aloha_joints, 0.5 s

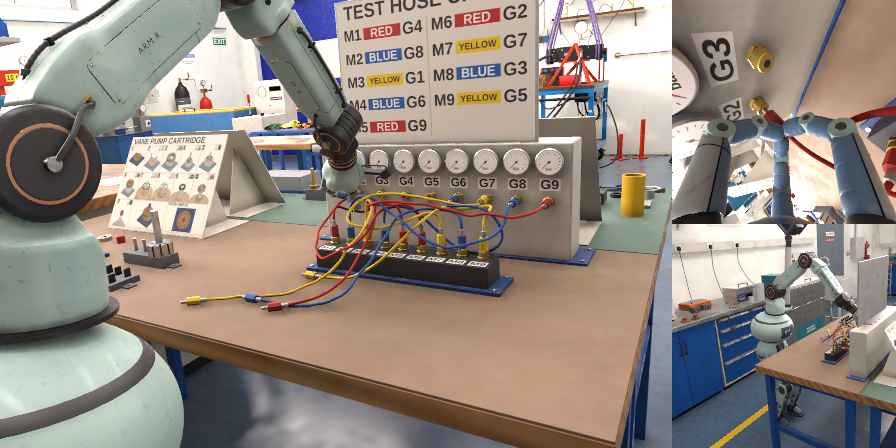R joints 3 42 91 94 24 101, 688 62 924, 62 37 -69, -78 29 -55, 2, tips 0 -9 130, 9 2 134, -9 1 135. Torso joints 280. Base. Camera -315 -592 1179, 80 55 -25, 55 -83 -9
[0.056, 0.730, 1.594, 1.647, 0.422, 1.770, 0.02, 0.000, -0.009, 0.130, 0.009, 0.002, 0.134, -0.009, 0.001, 0.135, 0.280, 0.000, 0.000, 0.000]

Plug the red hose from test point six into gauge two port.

[0.056, 0.751, 1.551, 1.604, 0.421, 1.817, 0.00, 0.000, -0.006, 0.129, -0.004, -0.003, 0.125, 0.006, -0.003, 0.124, 0.280, 0.000, 0.000, 0.000]
